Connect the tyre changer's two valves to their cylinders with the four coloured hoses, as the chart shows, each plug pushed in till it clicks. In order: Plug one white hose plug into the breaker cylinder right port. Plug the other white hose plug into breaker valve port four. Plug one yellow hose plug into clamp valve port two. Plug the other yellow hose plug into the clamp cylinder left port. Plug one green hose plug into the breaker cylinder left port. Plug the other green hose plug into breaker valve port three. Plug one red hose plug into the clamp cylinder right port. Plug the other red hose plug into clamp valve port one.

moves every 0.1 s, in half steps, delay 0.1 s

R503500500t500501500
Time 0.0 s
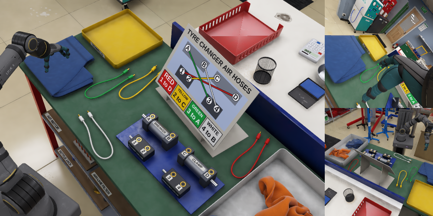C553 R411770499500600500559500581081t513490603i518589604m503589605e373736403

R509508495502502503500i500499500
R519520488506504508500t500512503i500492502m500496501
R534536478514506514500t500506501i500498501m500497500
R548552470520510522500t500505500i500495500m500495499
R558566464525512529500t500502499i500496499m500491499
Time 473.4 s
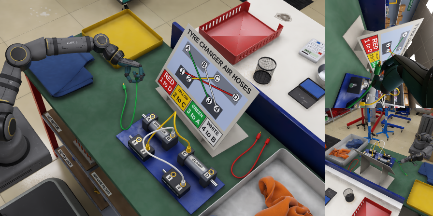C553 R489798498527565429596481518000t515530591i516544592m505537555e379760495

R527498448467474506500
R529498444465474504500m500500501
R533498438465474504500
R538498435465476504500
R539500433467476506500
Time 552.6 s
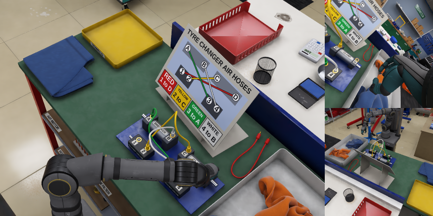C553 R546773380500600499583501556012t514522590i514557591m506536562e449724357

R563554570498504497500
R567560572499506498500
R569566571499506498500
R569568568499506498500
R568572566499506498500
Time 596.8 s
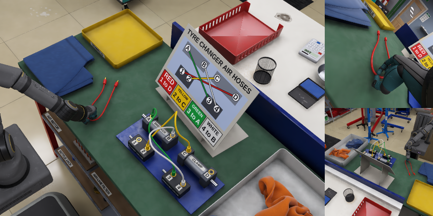C553 R439833477500600500563500578000t515530591i516545592m506538553e366734454

Rt500497499i499506499m500499507
Rt500495500i499508500m500501507
Rt500495500i499508500m500500506
Ri499504500
Rt500499500i500501500
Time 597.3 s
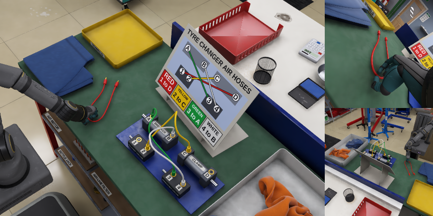C553 R439834477500600500563500578006t515527591i515552592m506537561e366735455

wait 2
R502498499
R502494499
R502488499
R502482499500502500500
R505472506501506494500
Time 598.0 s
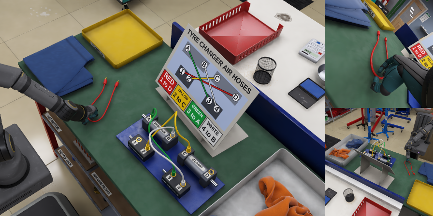C553 R439833477500600500563500578007t514525591i515554592m506537562e366734454

R507464515503512488500
R514458527505522478500
R519458536509532473500
R522460544510538471500
R524464547510540471500
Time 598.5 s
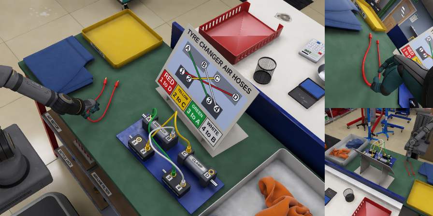C553 R442825482513599502573489567007t514526591i515554592m506537562e357733451

R523470548513542474500
R523476548514542476500
R523482548515542480500
R524486550516542485500
R526492549517542489500
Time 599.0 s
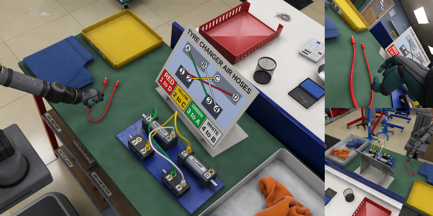C553 R447820491528596505586472543007t514526591i515554592m506537562e348741456

R524498547518542494500
R523502545519542498500
R523506545520540502500
R524508547521538507500
R527510547519538511500
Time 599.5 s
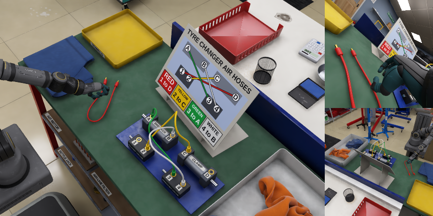C553 R451820501532594508593467514007t514526591i515554592m506537562e352745461

R527510547518536514500
R527510547519536518500
R527512547519534521500
R528514549518532526500
R530516548519530531500
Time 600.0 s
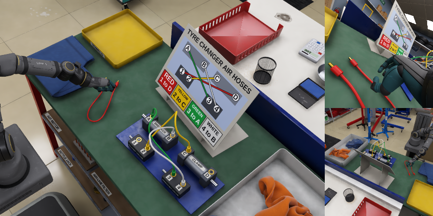C553 R456823509525596513597477490007t514526591i515554592m506537562e361745464

R529516546519528534500
R525512539515524532500
R519510531511518527500e556514507
R513506520
R507502509505504509500
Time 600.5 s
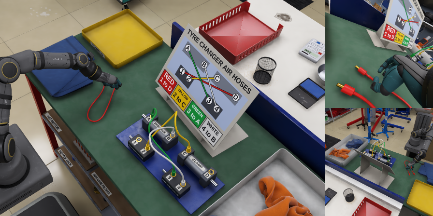C553 R460826518507598520596498471007t514526591i515554592m506537562e378747466

hold
hold
R500498500501500502500
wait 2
R502500499
hold
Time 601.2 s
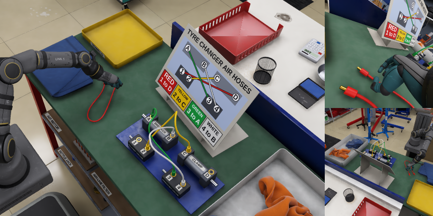C553 R460826519505598521596501471007t514526591i515554592m506537562e379747466

hold
hold
R503500498
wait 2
R502500499
R503504500
R502508503
R502512503502498499500e493512511
R504514502
R504516502
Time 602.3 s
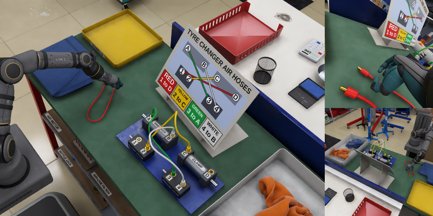C553 R461827519506598521596501471007t514526591i515554592m506537562e379748467

R502516503502498499500
R504516505
R504514505502498499500e496514511
R504514502
R504514502
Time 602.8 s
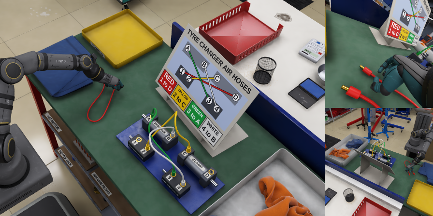C553 R461830520506597522596500472007t514526591i515554592m506537562e378750469

R503514500
R502514503e496516508
R501512502
R501510502
hold
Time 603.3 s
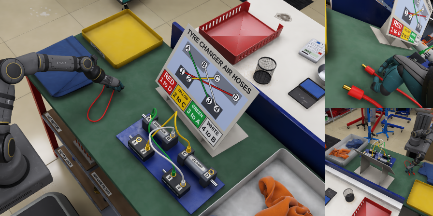C553 R461833520506597522596500473007t514526591i515554592m506537562e378753470

hold
hold
Rt500502500i500498500
Rt500505500i500495500
hold
Ri501495500
